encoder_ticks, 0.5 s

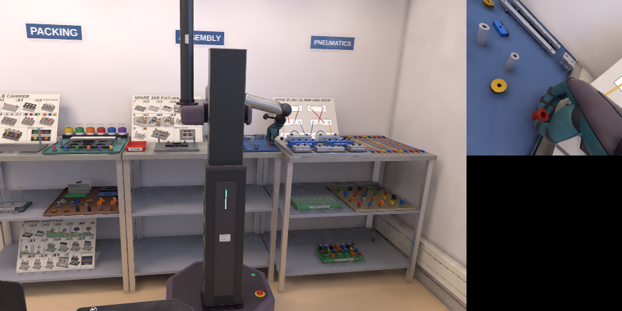R joints 9 107 -79 80 141 87 -107, 491 -355 25, 0 0 -100, 98 18 0, 15, tips 16 31 124, 23 61 125, 6 61 125, -10 40 58, -22 40 52. Torso joints 839. Base. Camera -1489 186 472, 96 -15 -25, -15 -99 3
2146,3265,1146,2956,3657,3036,825,15,16,31,124,23,61,125,6,61,125,-10,40,58,-22,40,52,839,0,0,2048

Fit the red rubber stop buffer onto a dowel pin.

2068,3190,1098,3087,3601,3110,855,0,17,47,118,22,52,122,6,53,122,-10,42,56,-22,42,51,838,0,0,2048
